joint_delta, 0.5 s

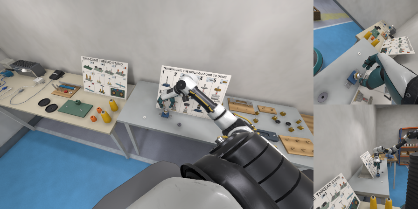R joints 5 48 108 73 -77 -38, 424 -346 108, 0 0 -100, 62 79 0, 36, tips 15 22 125, 24 72 125, 6 72 125, -10 40 66, -21 39 60. Torso joints 440. Base. Head -32 50. Camera 56 -46 688, 54 -34 -77, -53 -85 0

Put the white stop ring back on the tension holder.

R557391507397423535514t500492500i500507500m500507500r500500500l500500500 B500500500
